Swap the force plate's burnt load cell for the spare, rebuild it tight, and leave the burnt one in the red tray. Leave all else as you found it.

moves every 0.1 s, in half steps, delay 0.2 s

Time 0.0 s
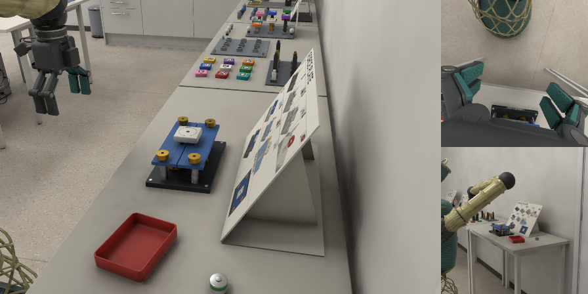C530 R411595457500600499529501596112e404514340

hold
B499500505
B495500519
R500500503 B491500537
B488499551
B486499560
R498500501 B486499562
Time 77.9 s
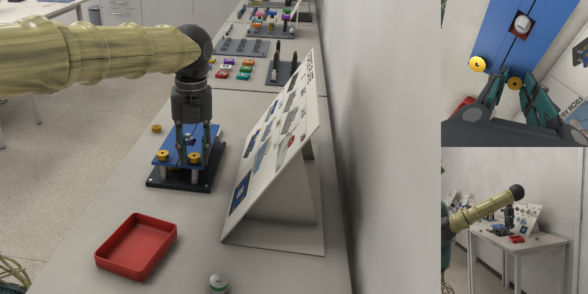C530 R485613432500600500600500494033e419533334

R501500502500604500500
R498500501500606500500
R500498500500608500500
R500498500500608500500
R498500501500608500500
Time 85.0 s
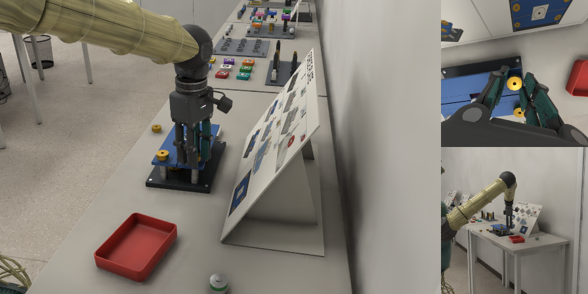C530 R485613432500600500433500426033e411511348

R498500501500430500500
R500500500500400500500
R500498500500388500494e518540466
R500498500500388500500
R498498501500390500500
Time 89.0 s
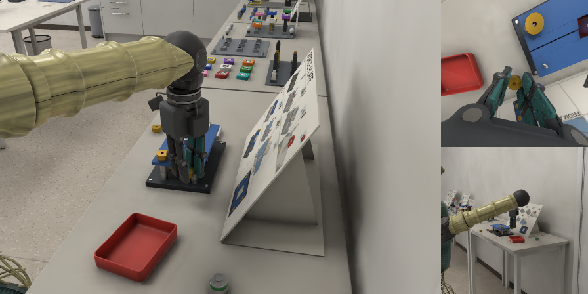C530 R483614415500600500583500555023e415542317

R501548502502594499500
R501546502500560500500
R498544501500524500500
R499532498
R499518498500502500500
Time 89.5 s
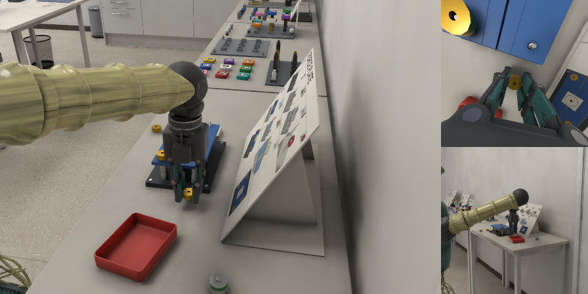C530 R483627415500600500599500484023e416541320

R498506501
hold
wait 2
R500500500
hold
hold
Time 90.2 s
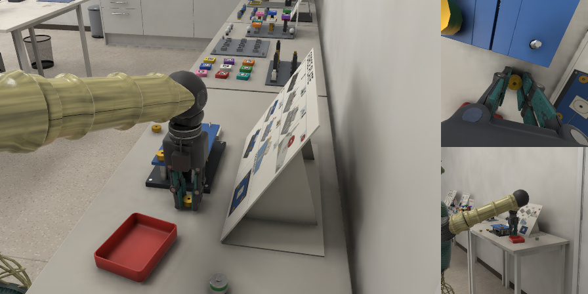C530 R483630415500600500598500482023e417542320

hold
R500500500500500500519
hold
hold
hold
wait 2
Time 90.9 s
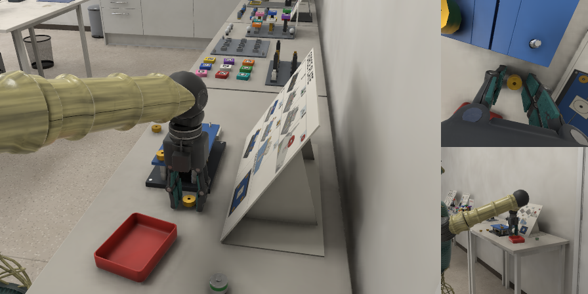C530 R483630415500600500598500482042e417542320

R498482501
R498464501500506500500
R498452501500540500500
R501450502500578500500
R501450502500594500500
R498450501500596500500
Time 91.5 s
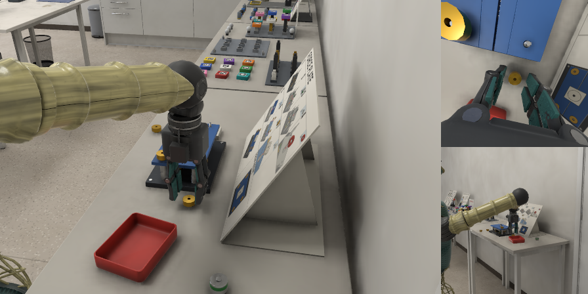C530 R483624415500600500595500470042e415538320

R497450503500598500500
R494452508500598500500
R487460519500596500500
R480470528500596500500
R472482535501596502500
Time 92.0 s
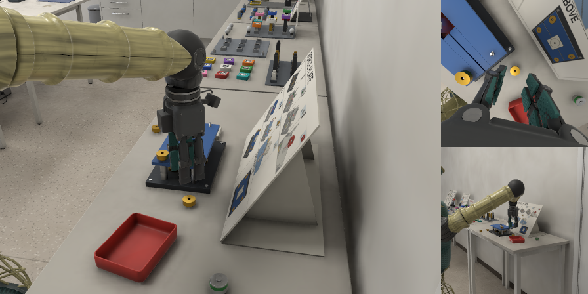C530 R482611416500600500534500406042e410524325

R469492537501598502500
R470498539500598500500
R470500542500596500500
R469500540500596500500
R470504536500598500500
